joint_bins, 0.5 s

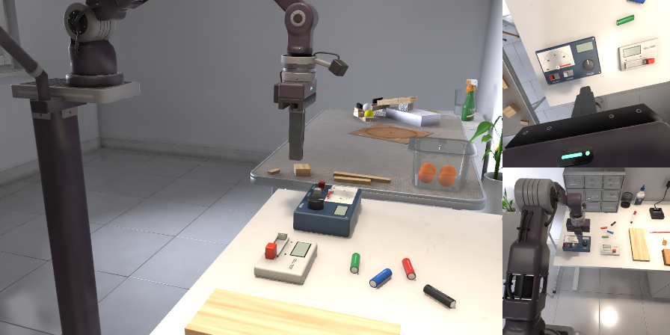R joints 1 58 1 75 -2 47 1, 604 -47 143, -1 0 -100, 0 -100 0, 0. Camera 823 -930 396, -32 90 -30, 94 33 0

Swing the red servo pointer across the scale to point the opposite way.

119 166 134 73 121 145 142 0
